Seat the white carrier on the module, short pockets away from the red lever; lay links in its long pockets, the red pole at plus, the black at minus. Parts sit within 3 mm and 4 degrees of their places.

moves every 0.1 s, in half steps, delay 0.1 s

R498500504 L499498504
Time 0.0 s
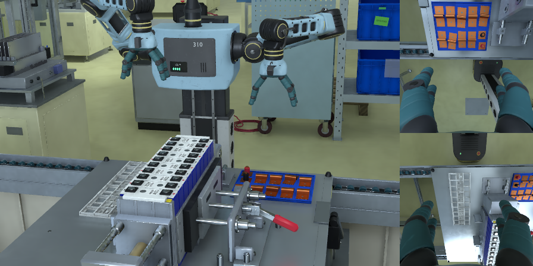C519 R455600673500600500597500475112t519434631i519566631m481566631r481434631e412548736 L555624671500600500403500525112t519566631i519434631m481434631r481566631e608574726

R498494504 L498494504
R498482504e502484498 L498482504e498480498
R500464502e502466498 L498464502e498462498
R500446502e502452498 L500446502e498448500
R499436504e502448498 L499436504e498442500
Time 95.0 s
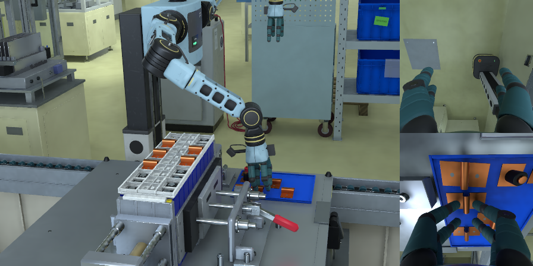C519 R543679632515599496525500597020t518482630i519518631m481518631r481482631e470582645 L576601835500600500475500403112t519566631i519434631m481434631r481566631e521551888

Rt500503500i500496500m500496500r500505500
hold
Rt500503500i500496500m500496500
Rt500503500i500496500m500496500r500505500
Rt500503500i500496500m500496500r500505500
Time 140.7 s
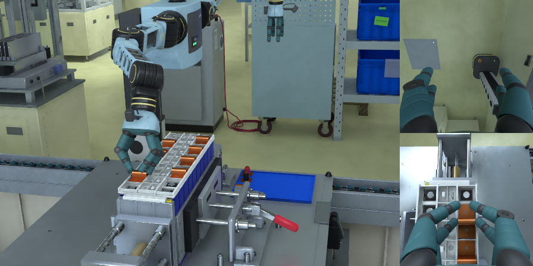C519 R461628550489589456403500524016t518482629i519514628m481524631r481476631e446573648 L576601834500600500475500403112t519566631i519434631m481434631r481566631e522552888

R498496502m500506500r500494500
R498496502i500506501m500504500
R498492502t500499500m500501500r500498500
R499484504
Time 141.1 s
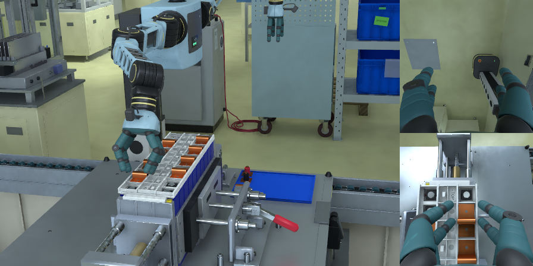C519 R461628550489589456403500524042t518470631i519528631m481530631r481470631e446573648 L576601834500600500475500403112t519566631i519434631m481434631r481566631e522552888

R503462506
R512444514e485498504
R540446533498502500500e474500511
R572464555496502501500
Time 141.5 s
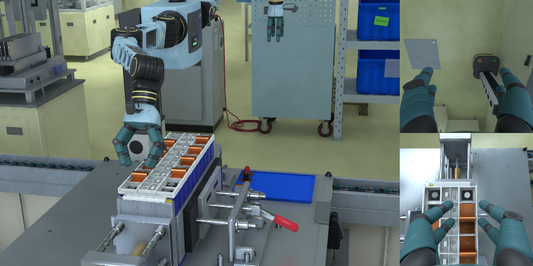C519 R462622551489589456403500524043t518470631i519529631m481530631r481470631e445572648 L576601834500600500475500403112t519566631i519434631m481434631r481566631e522552888

R592482570494502501500
R603496578494502501500
R606502582496500501500
R608502582496500501500
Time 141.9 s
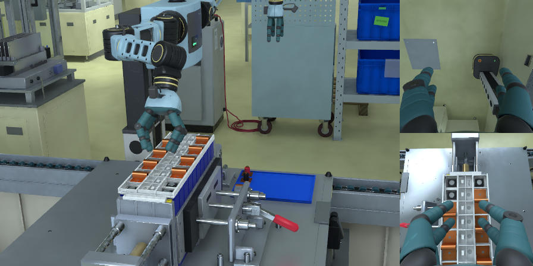C519 R476618561488587453403500525043t518470631i519529631m481530631r481470631e440572650 L576601834500600500475500403112t519566631i519434631m481434631r481566631e522552888

R608504582
R608506582496502499500
R606506582496502501500
R606506582496500501500
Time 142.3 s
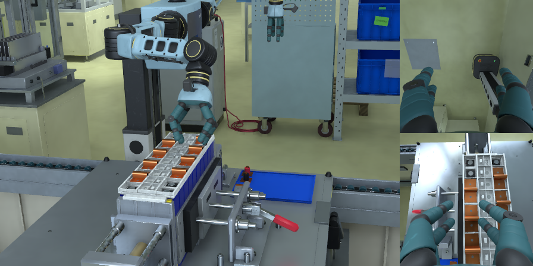C519 R494619574487586450403500526043t518470631i519529631m481530631r481470631e442571649 L576601834500600500475500403112t519566631i519434631m481434631r481566631e522552888

R606506582496500501500
R604508582
R598516587496502501500
R587526592494502501500
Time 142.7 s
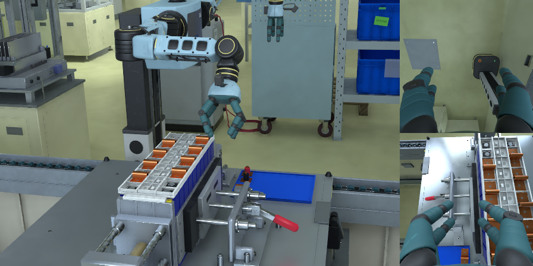C519 R513620588486584448403500526043t518470631i519529631m481530631r481470631e450572647 L576601835500600500475500403112t519566631i519434631m481434631r481566631e522552888

R568542599490502503500
R549558605485502504500
R527572606483502504500
R509580604483502506500
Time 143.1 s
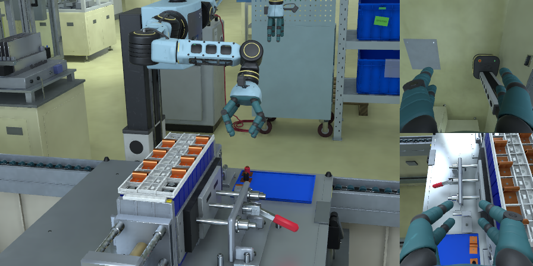C519 R526626605484580443404500527043t518470631i519529631m481530631r481470631e459575645 L576601835500600500475500403112t519566631i519434631m481434631r481566631e521552888

R499586601483504506500e541518495
R496592594483504506500
R495598584483504504500
R497606572485502504500
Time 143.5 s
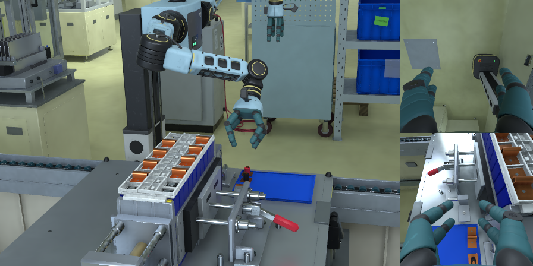C519 R527641622480573434404500529043t518470631i519529631m481530631r481470631e466578644 L576601835500600500475500403112t519566631i519434631m481434631r481566631e521552888

R495606552
R495602536
R495586520
R497572510
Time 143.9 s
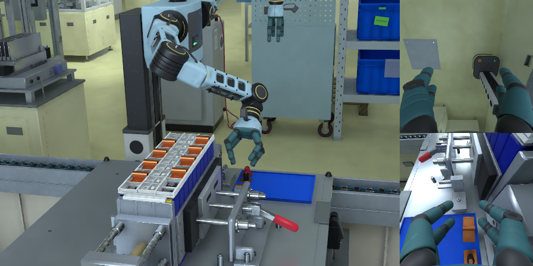C519 R527659632478568430405500530043t518470631i519529631m481530631r481470631e476586646 L577601835500600500475500403112t519566631i519434631m481434631r481566631e521552888

R498554504
R498540502
R498522502
hold
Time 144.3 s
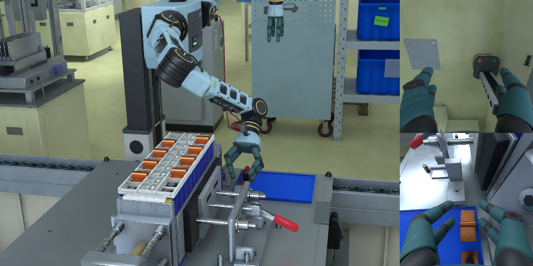C519 R527670633478568430405500530043t518470631i519529631m481530631r481470631e480590647 L576601835500600500475500403112t519566631i519434631m481434631r481566631e521552888

hold
hold
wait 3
R498500498
hold
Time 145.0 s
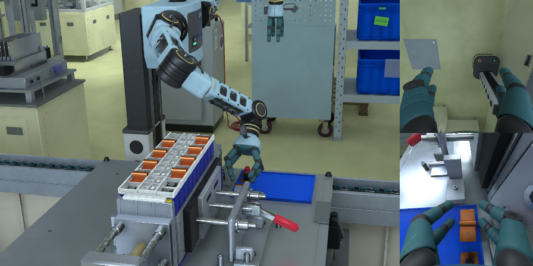C519 R527671633478568430405500530043t518470631i519529631m481530631r481470631e480591648 L576601835500600500475500403112t519566631i519434631m481434631r481566631e521552888

hold
hold
R496504503
R496508503
R496512503
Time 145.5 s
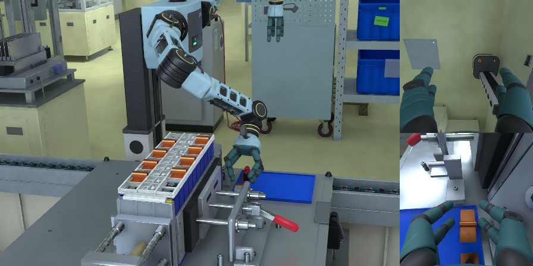C519 R527672633478568430405500530043t518470631i519529631m481530631r481470631e480591648 L576601835500600500475500403112t519566631i519434631m481434631r481566631e521552888

R498516504
R498516502
R498514502
hold
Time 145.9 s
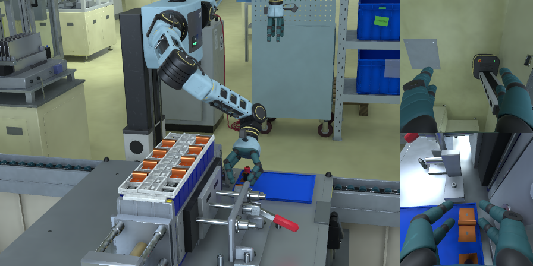C519 R527674634478568430405500530043t518470631i519529631m481530631r481470631e481592648 L576601835500600500475500403112t519566631i519434631m481434631r481566631e521552888

hold
hold
R498500500t500506500i500494500m500494500r500506500
R498502500t500512500i500488500m500488500r500512500
Rt500512500i500488500r500512500
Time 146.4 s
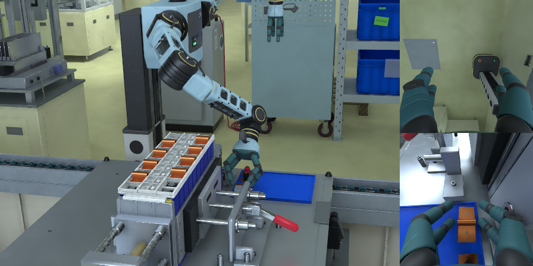C519 R526675634478568430405500530042t518471631i519529631m481529631r481471631e481592648 L576601835500600500475500403112t519566631i519434631m481434631r481566631e521552888

Rt500501499i500498499m500498499r500502499
Rt500500499i500497498m500494498r500506498
Rt500502498i500493497m500489496r500511496
Rt500505498i500491497m500488496r500513496
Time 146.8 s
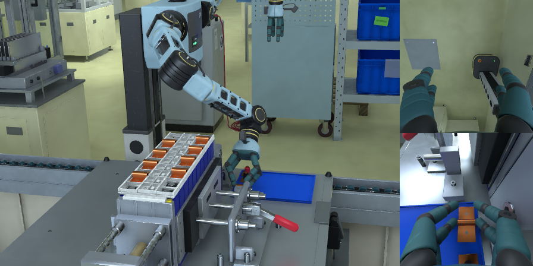C519 R526676634478568430405500530025t518479631i519520631m481525631r481475631e481592648 L576601835500600500475500403112t519566631i519434631m481434631r481566631e521552888

hold
hold
hold
hold
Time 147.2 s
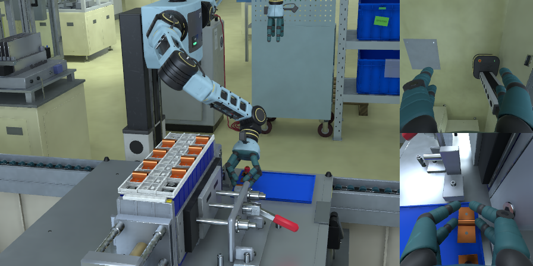C519 R526676634478568430405500530012t518484629i519512628m481524630r481476631e481592648 L576601835500600500475500403112t519566631i519434631m481434631r481566631e521552888

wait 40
R498496500
R498490500
R498482500
R498472502
R500454500
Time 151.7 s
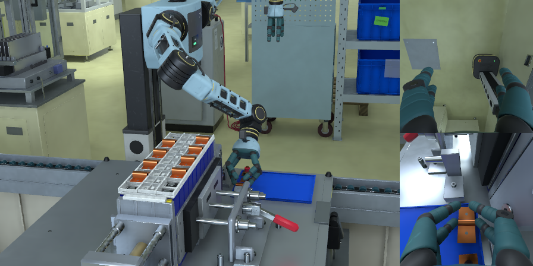C519 R526674633478568430405500530012t518484629i519512628m481524630r481476631e481592648 L576601835500600500475500403112t519566631i519434631m481434631r481566631e521552888

R501434496
R502410482
R506392470
R507382459
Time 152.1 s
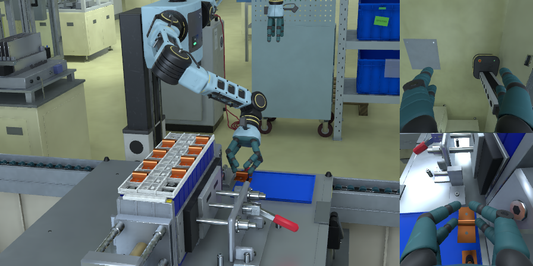C519 R527662632479568430405500530012t518484629i519512628m481524630r481476631e477588646 L576601835500600500475500403112t519566631i519434631m481434631r481566631e521552888

R510378453
R513378449498498500500
R511378447
R505380442
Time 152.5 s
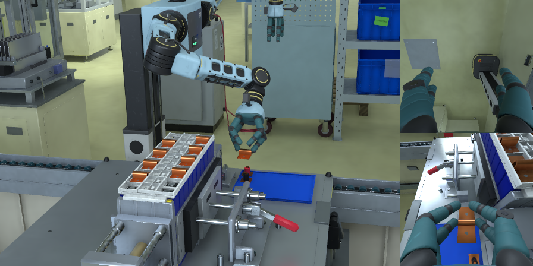C519 R529641624479568430404501529012t518484629i519512628m481524630r481476631e470581645 L576601835500600500475500403112t519566631i519434631m481434631r481566631e521552888

R496386435
R480402421500498502500
R464424407
R445450396
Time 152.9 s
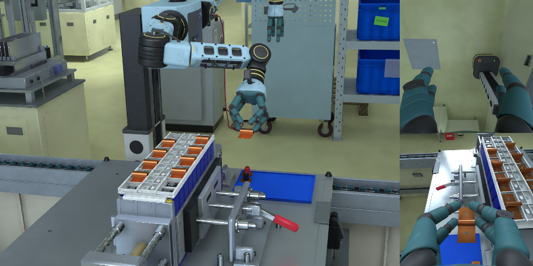C519 R528622612479569430404500528012t518484629i519512628m481524630r481476631e465576644 L576601835500600500475500403112t519566631i519434631m481434631r481566631e521552888

R433472393498498500500
R425488392
R421496391
R421498391498498500500e452496510
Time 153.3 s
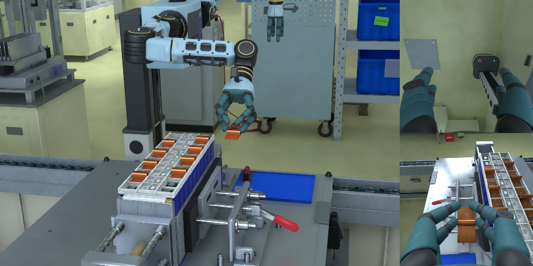C519 R517618593480569430404500528012t518484629i519511628m481524630r481476631e455573646 L576601835500600500475500403112t519566631i519434631m481434631r481566631e521552888

R421498391e461500509
R423500391e473500507
R423500391498498500500e481498504
R423500393e490500503
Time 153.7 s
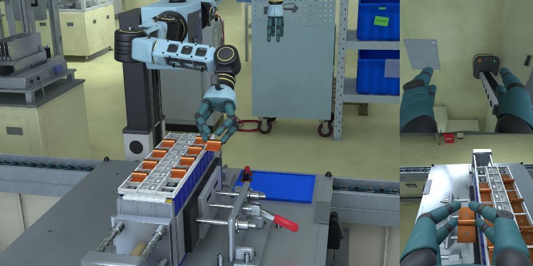C519 R504618573480568430404500527012t518484629i519511628m481524630r481476631e448573647 L576601835500600500475500403112t519566631i519434631m481434631r481566631e521552888

R423498395498496500500
R423500395
R426498398
R432500405
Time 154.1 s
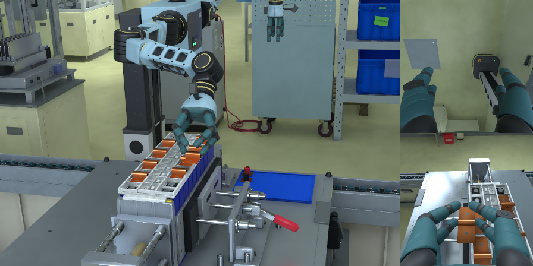C519 R491618554481569430403500526012t518484629i519511628m481524630r481476631e448573647 L576601834500600500475500403112t519566631i519434631m481434631r481566631e521552888

R438500414498498498500
R450508431
R462516449
R476522471
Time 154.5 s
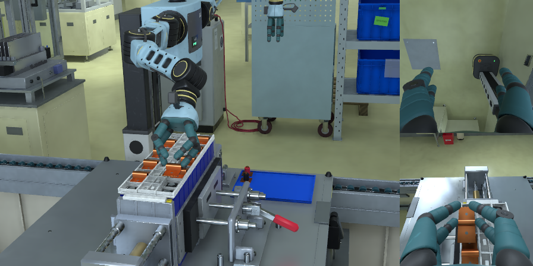C519 R481619539482569430403500525012t518484629i519511628m481524630r481476631e455574646 L576601834500600500475500403112t519566631i519434631m481434631r481566631e521552888

R488524486
R496516498
hold
hold
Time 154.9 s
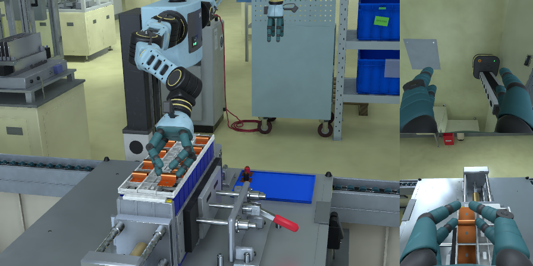C519 R479623536482568429403501525012t518484629i519511628m481524630r481476631e459575645 L576601834500600500475500403112t519566631i519434631m481434631r481566631e521552888

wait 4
R499496506
hold
hold
hold
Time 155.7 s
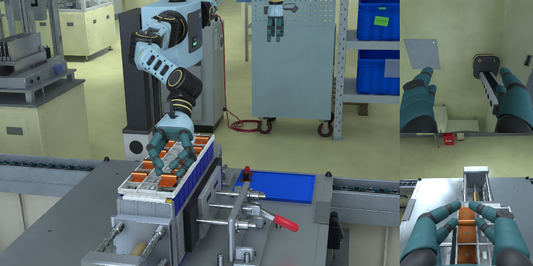C519 R479623536482568429403500525012t518484629i519511628m481524630r481476631e459575645 L576601834500600500475500403112t519566631i519434631m481434631r481566631e521552888

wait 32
R498502504
R496506503500498500500
R496514503
R498516504
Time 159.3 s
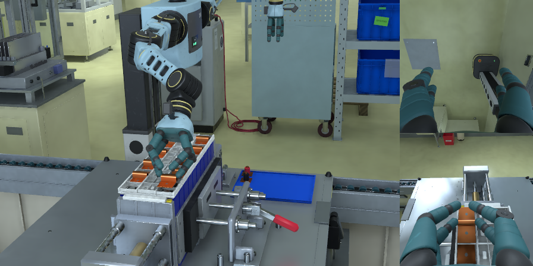C519 R479624536482568429403500524012t518484629i519511628m481524630r481476631e458575645 L576601834500600500475500403112t519566631i519434631m481434631r481566631e521552888

R499516504
R499512504
R499508504
hold
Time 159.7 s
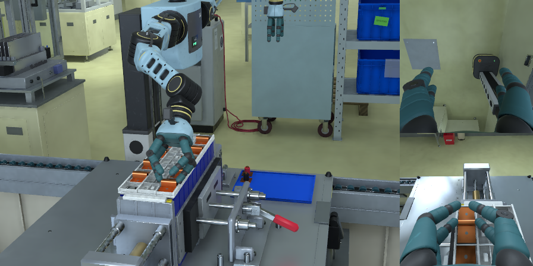C519 R479627536483568429403500524012t518484629i519511628m481524630r481476631e459576645 L576601834500600500475500403112t519566631i519434631m481434631r481566631e521552888

hold
hold
R498496502
hold
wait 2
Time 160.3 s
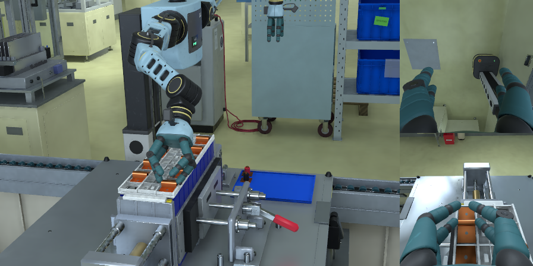C519 R479627536483568429403500524012t518484629i519511628m481524630r481476631e459576645 L576601834500600500475500403112t519566631i519434631m481434631r481566631e521552888

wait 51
Rt500499500i500501500m500489497r500511497
R498496504t500495502i500507502m500495499r500505499
Rt500489502i500515503m500502500r500497500
Rt500488502i500517503m500506500r500494500
Rt500491501m500506500r500494500
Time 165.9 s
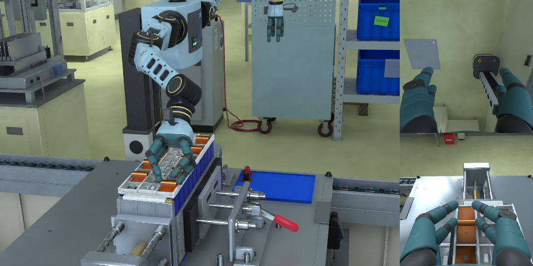C519 R479627536483568429403500524027t518476630i519520630m481525631r481475631e459576645 L576601834500600500475500403112t519566631i519434631m481434631r481566631e521552888

R499496504
R500492502r500498500
R499482504
R501460510
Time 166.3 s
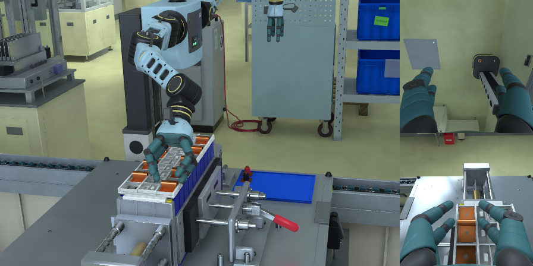C519 R479627536483569429403500524043t518470631i519529631m481530631r481470631e459576645 L576601834500600500475500403112t519566631i519434631m481434631r481566631e522552888

R505442523502500500500
R519446557510500497500
R535464591519500494500
R544482616523500493500e439492516 Le500498500
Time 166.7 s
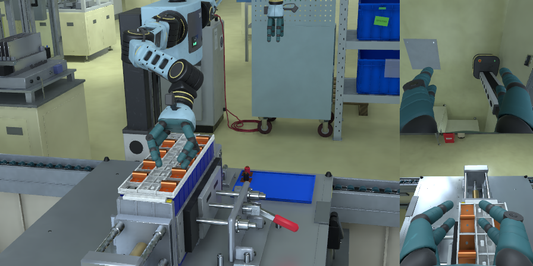C519 R481619542483571432403500524043t518470631i519529631m481530631r481470631e454574646 L576601834500600500475500403112t519566631i519434631m481434631r481566631e522552888

R549494625527500493500
R550500629527500493500
R550504631529500494500
R550504633529500494500
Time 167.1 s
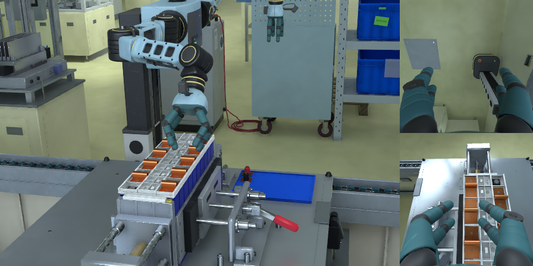C519 R490618564487580442403501524043t518470631i519529631m481530631r481470631e444572649 L576601835500600500475500403112t519566631i519434631m481434631r481566631e522552888

R548506633531500494500
R548504633531500494500e487504504
R546504631531500494500e492508503
R546504631529500494500
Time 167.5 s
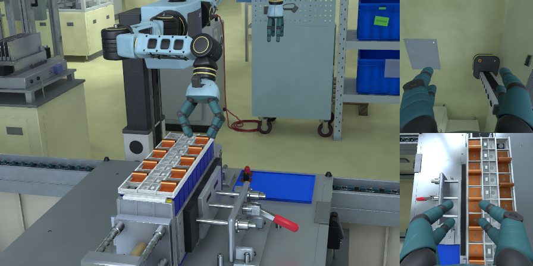C519 R499619587490589456403501524043t518470631i519529631m481530631r481470631e439571651 L576601835500600500475500403112t519566631i519434631m481434631r481566631e522552888

R546504629529500494500
R548508629529500494500
R550512629531500494500
R551524625531500494500
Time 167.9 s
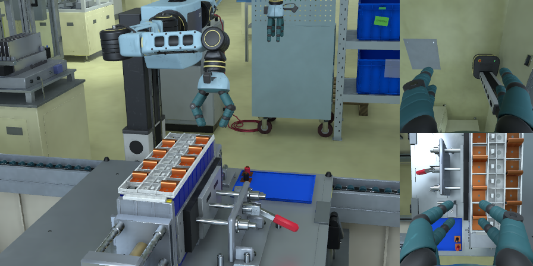C519 R507620609494595470403501523043t518470631i519529631m481530631r481470631e438572651 L576601835500600500475500403112t519566631i519434631m481434631r481566631e522551888

R551538621531500494500
R550556615531500492500
R549570609531500492500e528508487
R547580603531500492500e532510486
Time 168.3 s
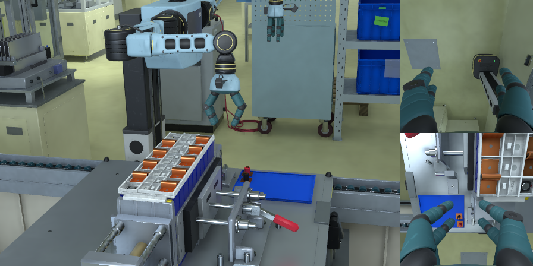C519 R516627630497599486403500523043t518470631i519529631m481530631r481470631e441572650 L576601835500600500475500403112t519566631i519434631m481434631r481566631e522552888

R546586597531500492500e536510484
R546588595529500494500e542508485
R546590595529500494500
R546592595527500491500
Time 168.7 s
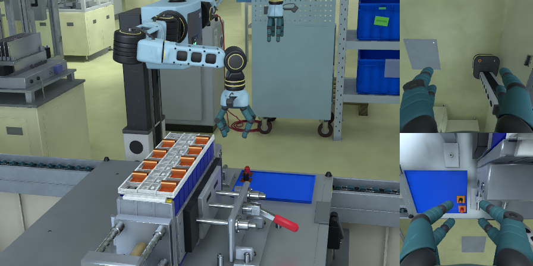C519 R524642647500600503403500523043t518470631i519529631m481530631r481470631e447574647 L576601835500600500475500403112t519566631i519434631m481434631r481566631e521552888

R545592592527500491500
R539588586527500491500
R533584575525502493500
R523578555517502494500
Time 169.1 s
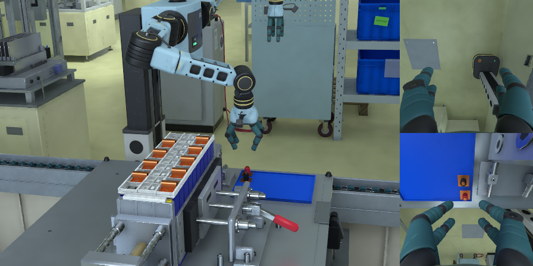C519 R532657662504598519403500523043t518470631i519530631m481530631r481470631e457576645 L576601835500600500475500403112t519566631i519434631m481434631r481566631e521552888

R514570534
R506558519504500497500
R501544508
R499526504
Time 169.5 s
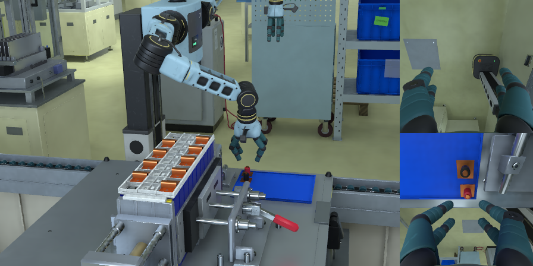C519 R535669668506597525403500523043t518470631i519530631m481530631r481470631e464579645 L576601835500600500475500403112t519566631i519434631m481434631r481566631e521552888

R500512502
hold
hold
hold
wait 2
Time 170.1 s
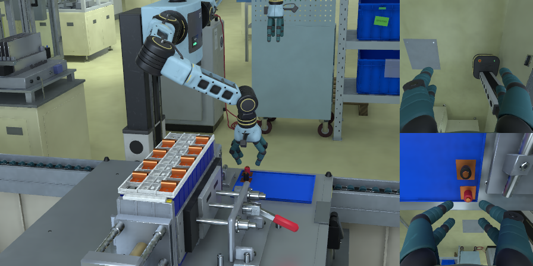C519 R535671668506597525403500523043t518470631i519530631m481530631r481470631e466580645 L576601835500600500475500403112t519566631i519434631m481434631r481566631e521552888

R498500500
R496500498
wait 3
R496502503t500505500i500495500m500496500r500505500
R493508505
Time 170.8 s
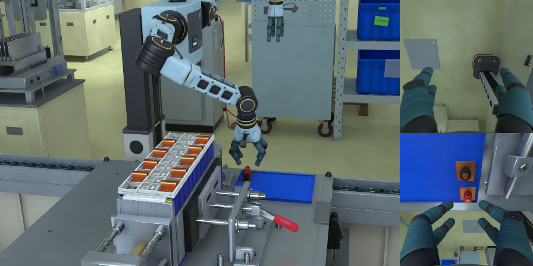C519 R535672668506597525403500523043t518470631i519530631m481530631r481470631e466580645 L576601835500600500475500403112t519566631i519434631m481434631r481566631e521552888

R493516505t500505500m500496500
R496522503t500504500i500496500m500496500r500504500e512502500
R498522500t500501500i500499500m500499500r500501500e516502500
R498518500t500504499i500493499m500494499r500507499
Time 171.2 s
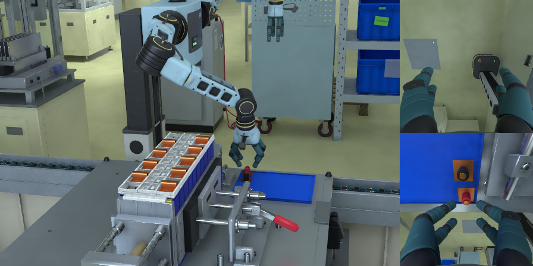C519 R534674669506597525403500523033t518476631i519525631m481526631r481475631e466581645 L576601835500600500475500403112t519566631i519434631m481434631r481566631e521552888

Rt500501500i500499500m500498500r500501500
R498504502t500503499i500496499m500496499r500504499
Rt500499501i500502501m500500501r500499501
hold
